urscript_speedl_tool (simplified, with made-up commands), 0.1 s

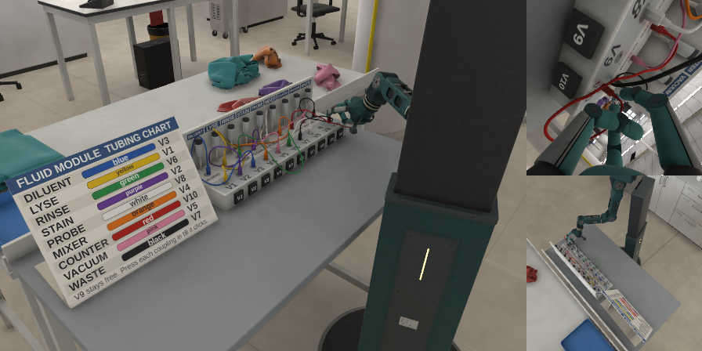R 249 655 1421, -68 43 60, -33 -90 28, 28, tips 0 30 107, 16 9 152, -16 9 153. Base. Camera 1625, 0 54 84, 100 0 0

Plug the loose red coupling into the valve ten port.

speedl(in_tool([0.005, 0.040, -0.204, 0.00, 0.00, 0.00]), a=5)
rq_move(208)
set_thumb([0.000, 0.000, 0.000])
set_index([0.000, 0.000, 0.000])
set_middle([0.000, 0.000, 0.000])
set_base([0.000, 0.000, 0.00])
